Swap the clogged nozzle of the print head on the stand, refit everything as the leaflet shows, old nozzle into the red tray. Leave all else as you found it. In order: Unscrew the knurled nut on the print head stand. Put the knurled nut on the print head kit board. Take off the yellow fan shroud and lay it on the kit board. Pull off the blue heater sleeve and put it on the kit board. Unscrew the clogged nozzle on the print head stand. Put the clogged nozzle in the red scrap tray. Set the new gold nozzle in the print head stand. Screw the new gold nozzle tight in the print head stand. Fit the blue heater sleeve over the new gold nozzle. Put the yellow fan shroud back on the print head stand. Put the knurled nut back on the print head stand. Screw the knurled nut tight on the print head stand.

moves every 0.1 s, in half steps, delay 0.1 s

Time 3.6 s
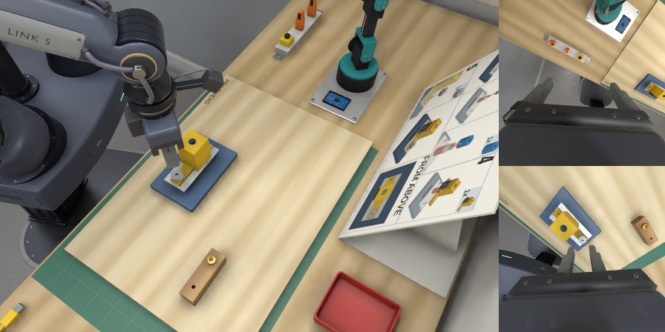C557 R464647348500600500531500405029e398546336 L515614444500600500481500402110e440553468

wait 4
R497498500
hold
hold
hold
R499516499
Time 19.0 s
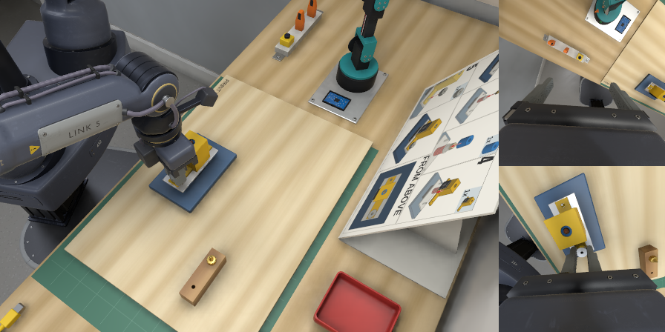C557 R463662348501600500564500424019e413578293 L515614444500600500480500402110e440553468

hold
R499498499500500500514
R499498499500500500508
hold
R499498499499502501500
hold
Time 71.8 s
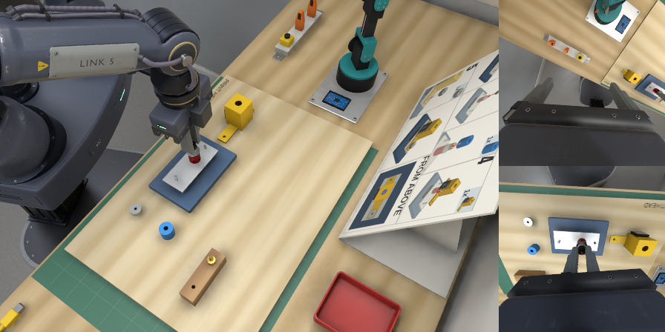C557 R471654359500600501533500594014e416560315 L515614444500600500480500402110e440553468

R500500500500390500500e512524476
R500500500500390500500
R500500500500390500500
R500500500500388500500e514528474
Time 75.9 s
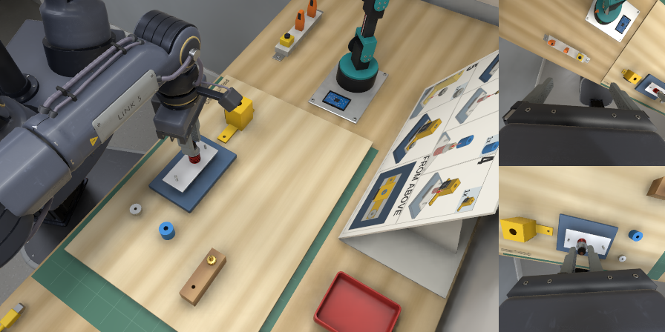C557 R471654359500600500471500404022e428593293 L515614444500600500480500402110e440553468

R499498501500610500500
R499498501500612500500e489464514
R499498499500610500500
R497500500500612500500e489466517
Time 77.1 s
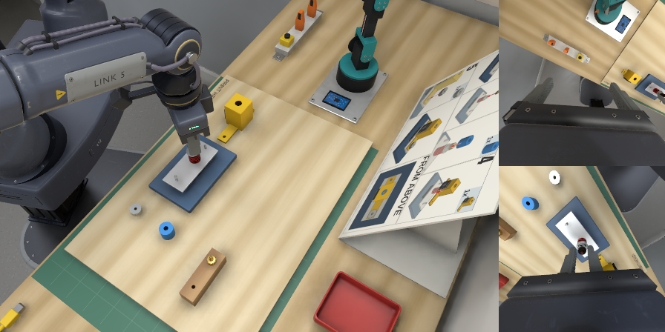C557 R471654359500600500461500592022e420570305 L515614444500600500481500402110e440553468

R497498500500612500500
R497498500500612500500
R499498501500608500500e493480521
R499498501500610497500
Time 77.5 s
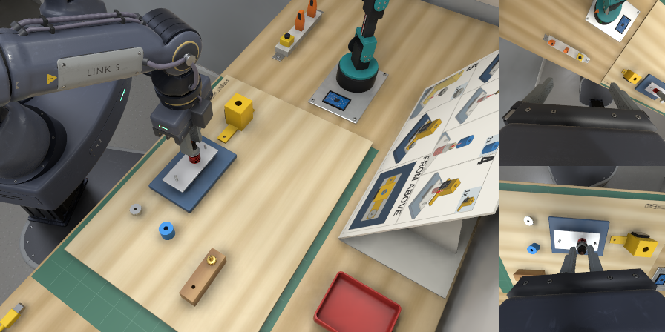C557 R471654359499600500542500591022e418564311 L515614444500600500480500402110e440553468

R499500499500612500500
R497500500500612500500e495486520
R497498500500612500500
R497498500500610500500
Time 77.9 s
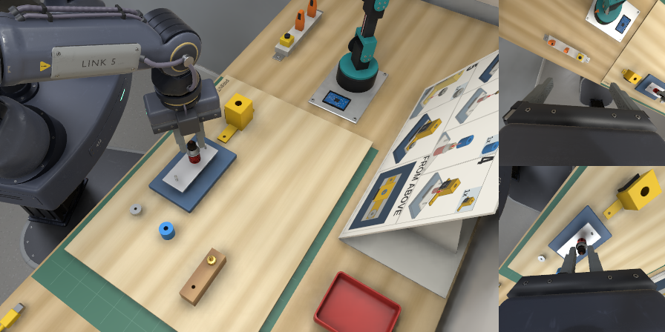C557 R471654359500600500595500531022e416560315 L515614444500600500481500402110e440553468

R500498500500610500500
R500500500499598499500e496490516
R499498501499576499500
R497498500500558500500
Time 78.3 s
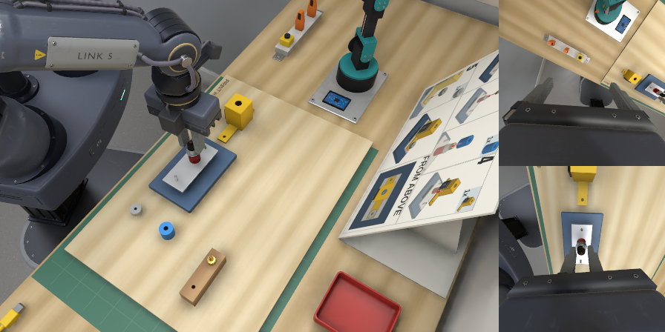C557 R471654359500600500586500448022e415557320 L515614444500600500481500402110e440553468

R497498500500552500500
R497500500500546500500e493482533
R499500501500528500500
hold
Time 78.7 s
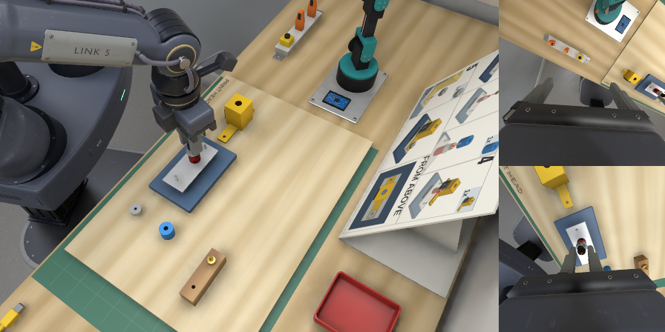C557 R471654359500600500564500423022e414555324 L515614444500600500480500402110e440553468

R499498499
hold
R499498499501500499479
hold
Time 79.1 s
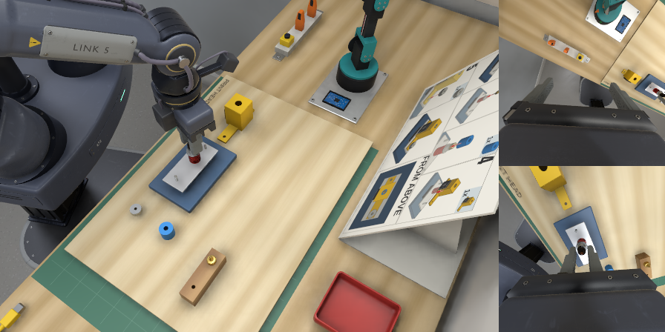C557 R471654359500600500561500420022e413554325 L515614444500600500480500402110e440553468

hold
R497498500
hold
hold
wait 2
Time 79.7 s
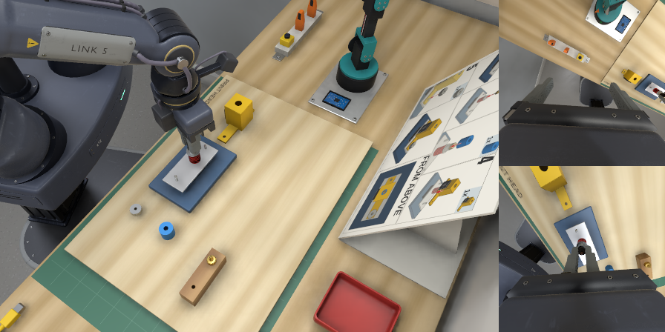C557 R471654359500600501560501420013e413554325 L515614444500600500481500402110e440553468

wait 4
R499498499499492499500
R499498499499454499500
R499498499500414500500
R500498497500394500500
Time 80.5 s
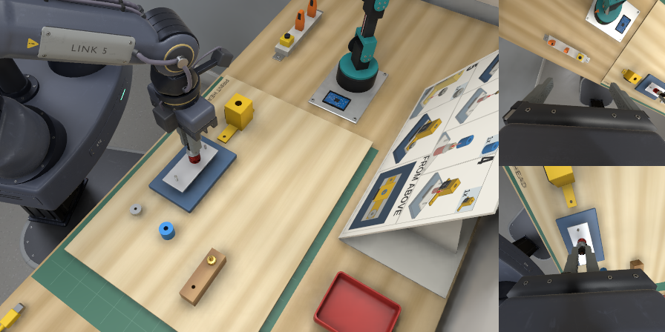C557 R471654359500600500571500430013e413554325 L515614444500600500480500402110e440553468

R499498499500390500500
R500498497500390500500
R500498497499388499500
R500498497499390499500
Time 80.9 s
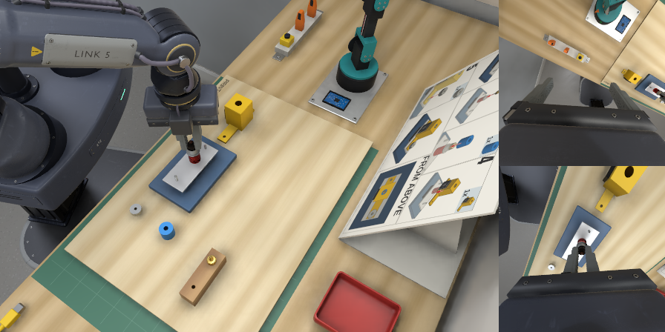C557 R471654359500600501599500512013e414556321 L515614444500600500481500402110e440553468

R500500497500390500500e511518474
R500500497500390500500
R500498497500388500500
R499498499499388499500
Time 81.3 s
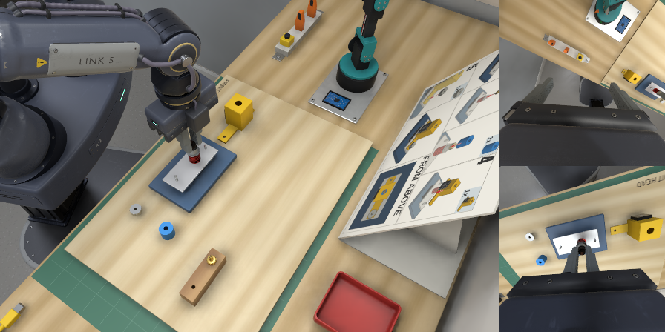C557 R471654359500600501559500581013e415559317 L515614444500600500480500402110e440553468

R499500499499388499500e508520474
R499500499500388500500
R499500499500388500500
R499500499500388500500e511524474
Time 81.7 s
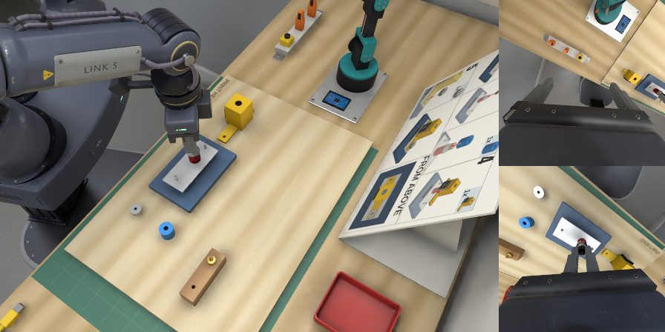C557 R471654359500600500492500600013e417563312 L515614444500600500480500402110e440553468

R499500499500390500500
R500500497500388500500e514530471
R500500497500390500500
R500500497500388500500
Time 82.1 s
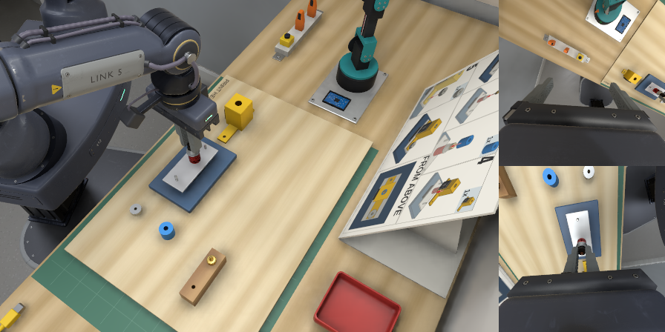C557 R471654359499600500415500553013e419568307 L515614444500600500481500402110e440553468

R499500499500390500500e514532474
R499500499500388500500
R499500499500388500500
R499500499500388500500e515538476
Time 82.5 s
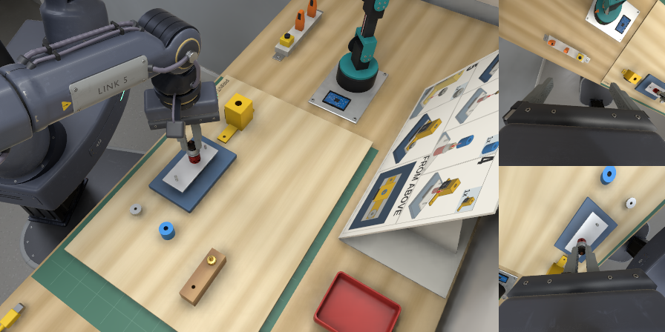C557 R471654359500600500401500485013e421574302 L515614444500600500480500402110e440553468

R499500499500386500500
R499500499500388500500e515540479
R499500499500390500500
R499500499500390500500e517542483
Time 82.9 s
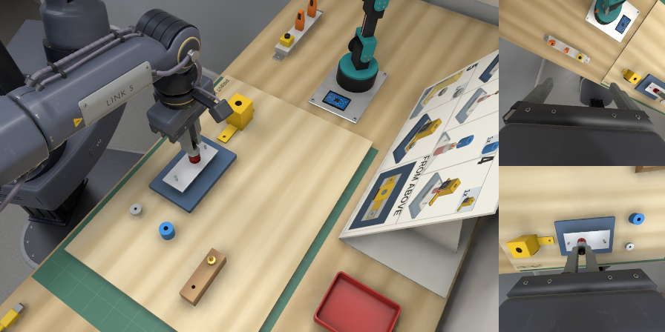C557 R471654359500600500444500417013e424582297 L515614444500600500480500402110e440553468

R499500499500388500500
R499500499500388500500
R499500499500392500500e515540487
R499500499500412500500
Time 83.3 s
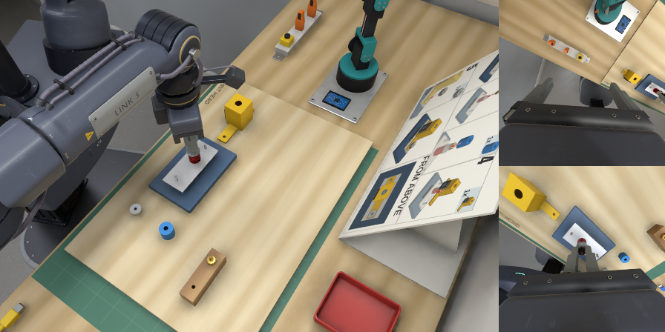C557 R471654359500600500531500405013e427590294 L515614444500600500480500402110e440553468

R499500499500434500500
R499500499500444500500
R499500499500446500500e524562490
R499500499500466500500e527572490
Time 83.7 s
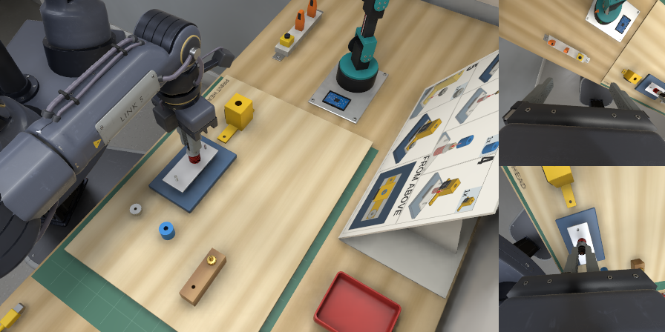C557 R471654359500600500573500432013e429595292 L515614444500600500480500402110e440553468

R499500499500488500500
hold
hold
R499500499500500500514
R499500499500500500508
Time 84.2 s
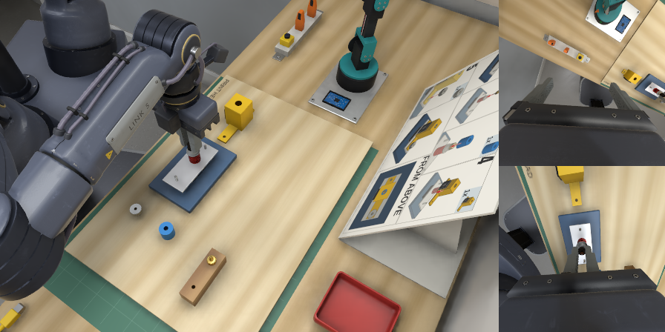C557 R471654359500600500580500440013e433604291 L515614444500600500480500402110e440553468

hold
hold
hold
hold
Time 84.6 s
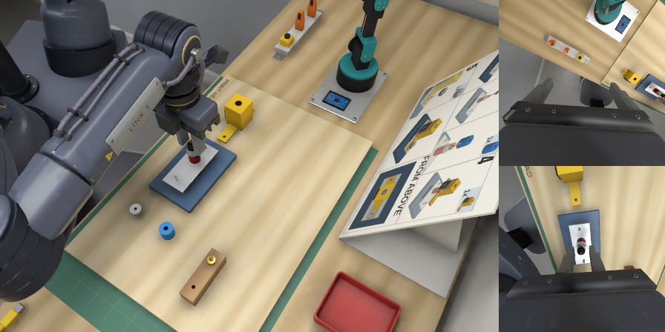C557 R471654358500600500580500440027e432604291 L515614444500600500480500402110e440553468

R499498501500504500500
R499498501500538500500e499492501
R499500501500580500500
R497500500499606499500e489470503
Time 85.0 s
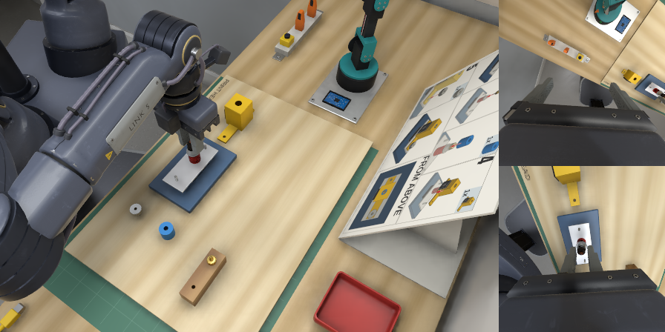C557 R471654359500600500574500432021e432603291 L515614444500600500480500402110e440553468

R497498500499610499500
R497498500500610500500e487466504
R497498500500612500500
R499498501500612500500e486466506
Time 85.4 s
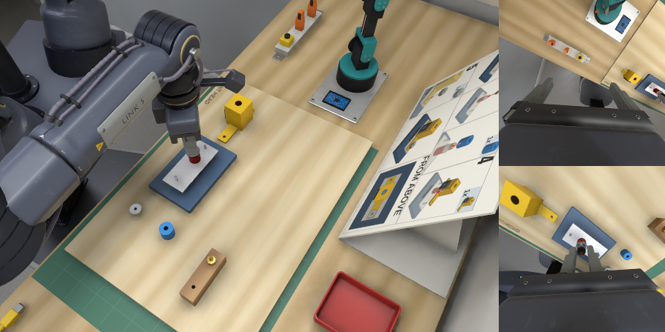C557 R471654358500600500504500400021e430596292 L515614444500600500480500402110e440553468

R499498501500612500500
R500498500500612500500e486464512
R499498499500612500500
R497498500500610500500e486466514
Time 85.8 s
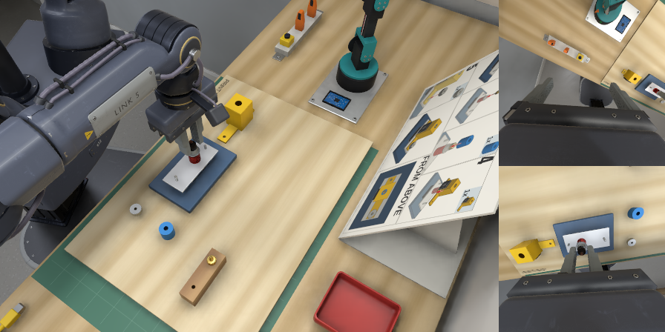C557 R471654358500600500429500430021e427588295 L515614444500600500481500402110e440553468

R499498501500612500500
R499498501500612500500e489466517
R497498500500612500500
R497500500500612500500e488466521
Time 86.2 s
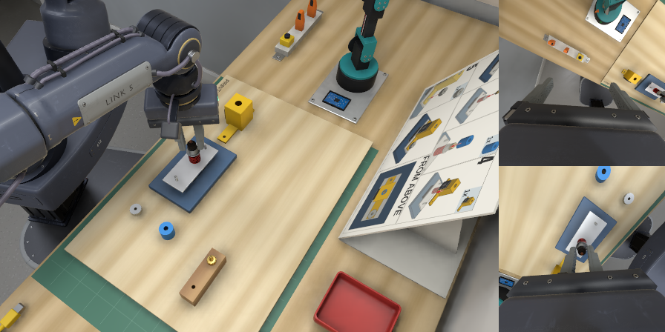C557 R471654359499600500400499493021e424580298 L515614444500600500481500402110e440553468

R500500500499610499500
R500498500500610500500e490470521
R497498500500612500500
R497498500500612500500e489474523
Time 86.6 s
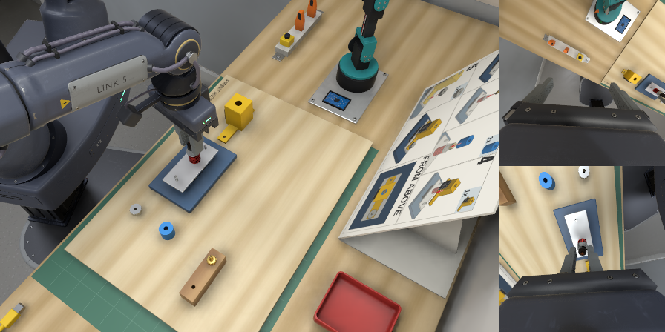C557 R471654359500600500434500575021e421573303 L515614444500600500480500402110e440553468

R499498501500610500500
R500498500500612500500
R499498499500610500500e492478520
R497498500500612500500
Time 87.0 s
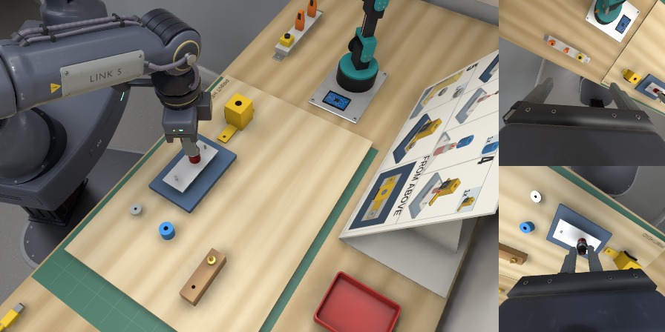C557 R471654359499600500511500599021e418566308 L515614444500600500481500402110e440553468

R497500500500612500500
R499498501499612499500e492480523
R499498501500612500500
R500498500501610499500
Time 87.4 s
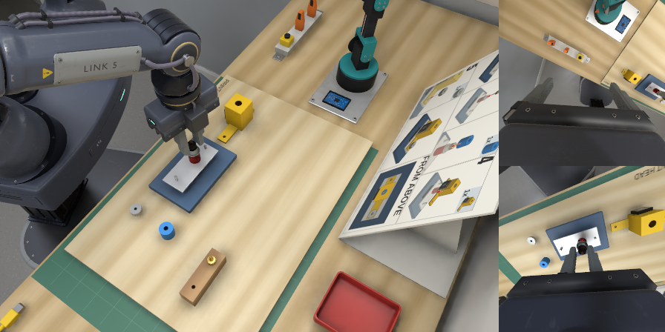C557 R471654359500600500580500560021e416562313 L515614444500600500481500402110e440553468

R499500499500610500500
R497500500500612500500e496486518
R499498501499608499500
R499498501499590499500
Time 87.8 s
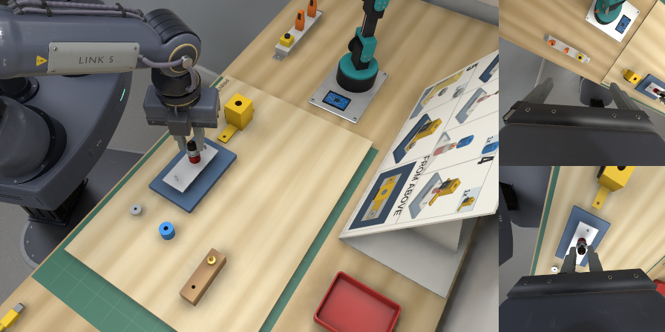C557 R471654359500600500598500482021e415558318 L515614444500600500480500402110e440553468

R497498500500568500500
R499498499500552500500
R499500499500548500500
R499500501500540500500e493484530
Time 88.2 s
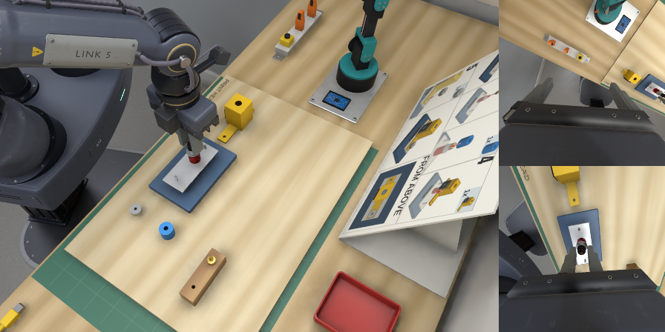C557 R471654359500600500574500433021e414556321 L515614444500600500481500402110e440553468

R499498501500522500500
hold
hold
hold
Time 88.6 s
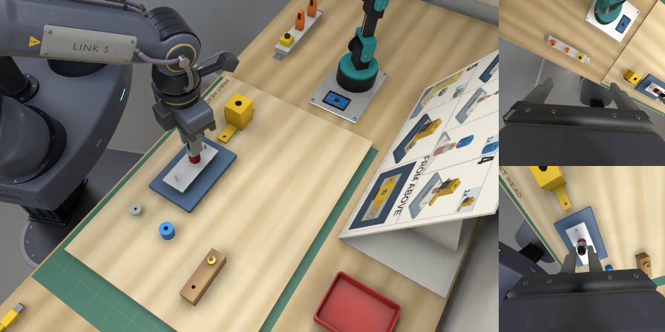C557 R471654359500600500560500420021e413554325 L515614444500600500481500402110e440553468

R497500500501500499479
hold
hold
hold
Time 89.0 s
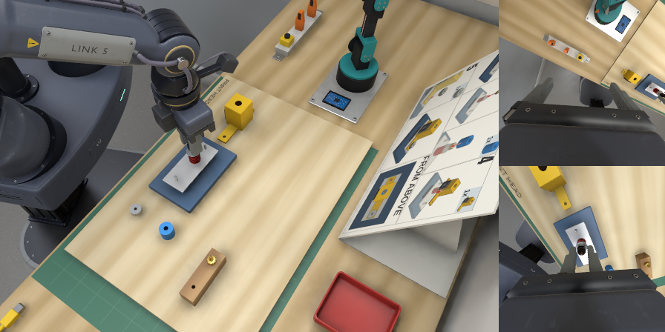C557 R471654359500600500560500420021e413554325 L515614444500600500480500402110e440553468

hold
hold
hold
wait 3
R499498499499482499500
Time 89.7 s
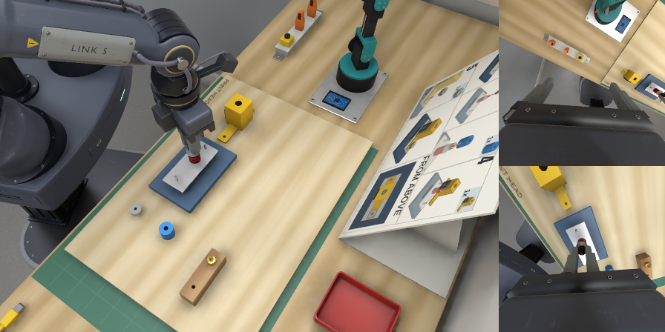C557 R471654359500600501560500420013e413554325 L515614444500600500481500402110e440553468

R499498499499440499500
R499498499500406500500
R499498499500390500500
R499498499500388500500
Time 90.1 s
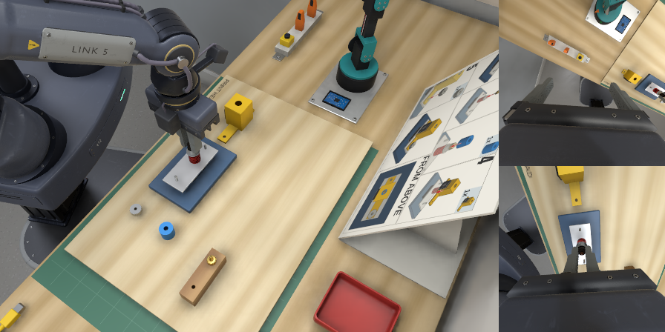C557 R471654359500600500586500449013e413555324 L515614444500600500481500402110e440553468

R499498499500390500500
R499498499500390500500e508516477
R500498500499388499500
R499498499500390500500
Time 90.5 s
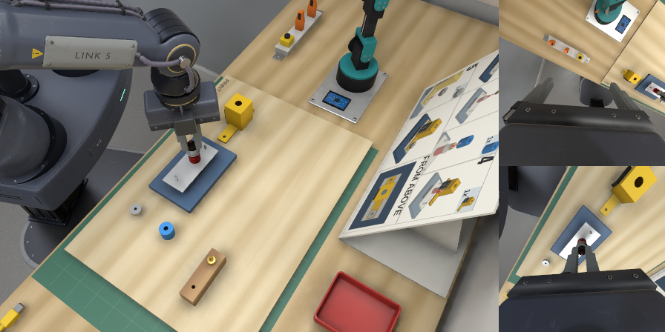C557 R471654359500600501596500528013e414557320 L515614444500600500481500402110e440553468

R499498499500388500500
R499498499500390500500e511518474
R499498499500390500500
R499500499500388500500
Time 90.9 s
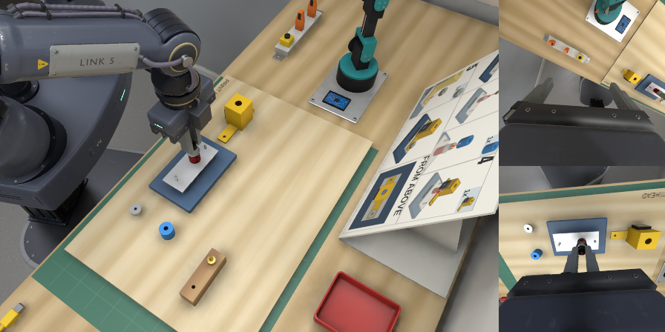C557 R471654359500600500545500589013e416560315 L515614444500600500480500402110e440553468

R499500499499388499500e510522476
R499500499500388500500
R499500499500390500500
R499500499500388500500e511526474
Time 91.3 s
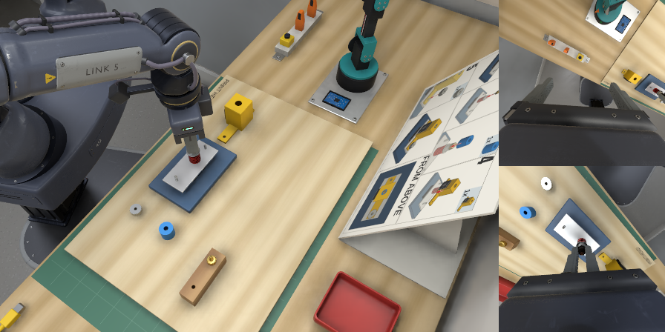C557 R471654359500600500466500594013e418565310 L515614444500600500481500402110e440553468

R499500499500388500500
R499498499500388500500
R499498499500390500500e512532473
R499498499500390500500
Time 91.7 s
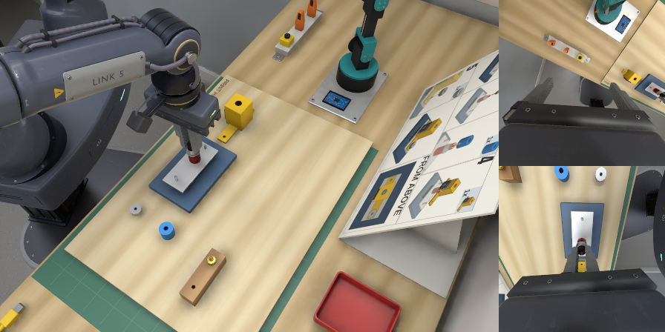C557 R471654359500600500408500538013e420570305 L515614444500600500480500402110e440553468

R499498499500390500500
R499498499500390500500e514536477
R499500499500392500500
R499500499500390500500
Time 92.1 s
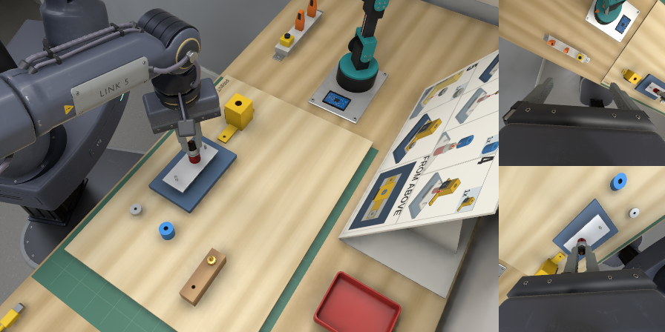C557 R471654359500600500405500468013e422577300 L515614444500600500480500402110e440553468

R499498499500388500500e517540480
R499498499500390500500
R499498499500390500500
R499498499499390499500e517538486
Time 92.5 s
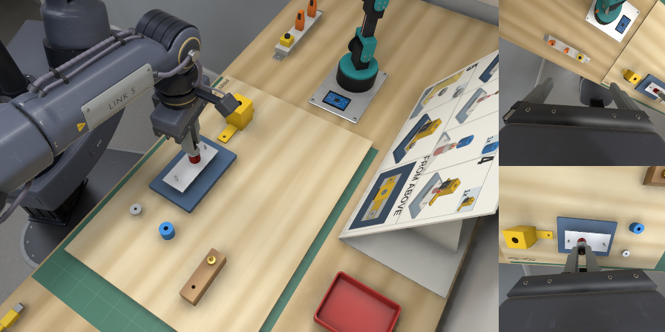C557 R471654359500600500468500405014e425585296 L515614444500600500480500402110e440553468

R499496499500388500500
R499498499500398500500
R499500499500420500500e510528493
R499500499500438500500
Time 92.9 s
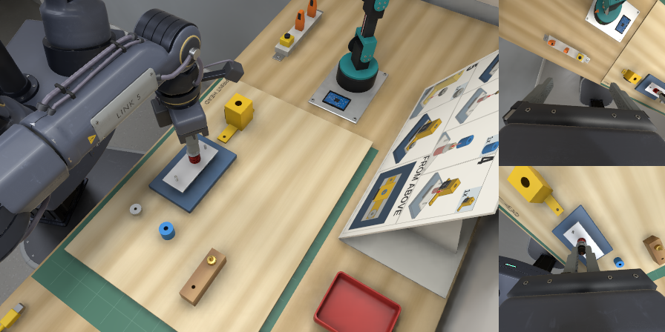C557 R471653359500600500545500410014e428592293 L515614444500600500480500402110e440553468

R499500499500446500500e513530496
R497498500499452499500e525564491
R499492499499470499500e525562494
R499488499e514530500
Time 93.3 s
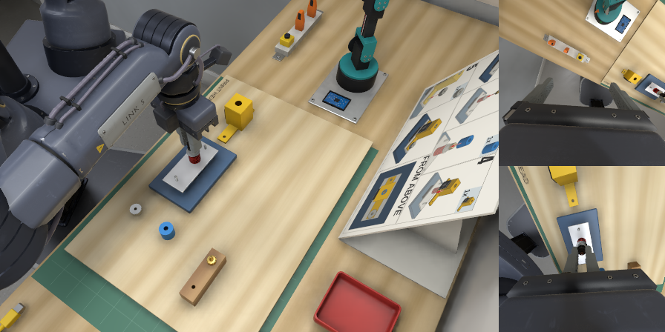C557 R471653359500600500577500437014e431601291 L515614444500600500481500402110e440553468

hold
hold
R499498501
hold
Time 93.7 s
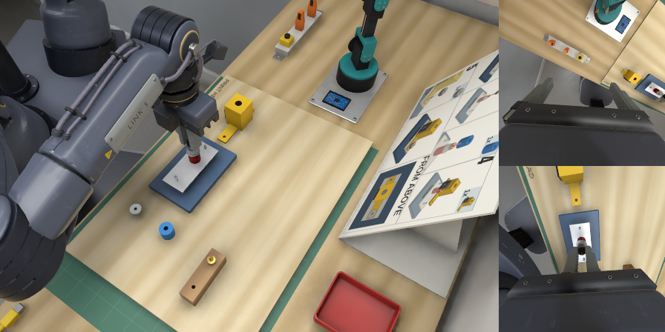C557 R471652358500600500580500440014e433605291 L515614444500600500480500402110e440553468

R499494501
R497482500
R503470494500506500500e499492501
R521468478500520497500e493490499
